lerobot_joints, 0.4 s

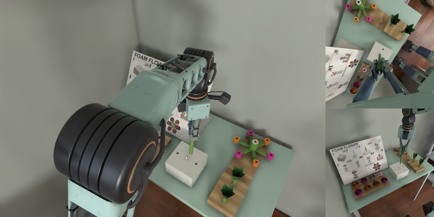R joints 13 15 24 99 -7 67 -122, 486 49 240, 0 -1 -100, -72 -69 0, 12. Torso joints 230. Base. Camera 84 -157 842, 53 43 -73, 58 -81 -6
{"j1.pos": 13.4, "j2.pos": 15.4, "j3.pos": 23.5, "j4.pos": 98.6, "j5.pos": -6.9, "j6.pos": 67.4, "j7.pos": -121.6, "grip.pos": 9, "t1.pos": 230.0, "forward.pos": 0.0, "left.pos": 0.0, "turn_left.pos": 0.0}

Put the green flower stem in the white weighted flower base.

{"j1.pos": 12.7, "j2.pos": 15.8, "j3.pos": 24.9, "j4.pos": 101.0, "j5.pos": -7.1, "j6.pos": 65.0, "j7.pos": -124.8, "grip.pos": 0, "t1.pos": 230.0, "forward.pos": 0.1, "left.pos": 0.1, "turn_left.pos": 0.0}
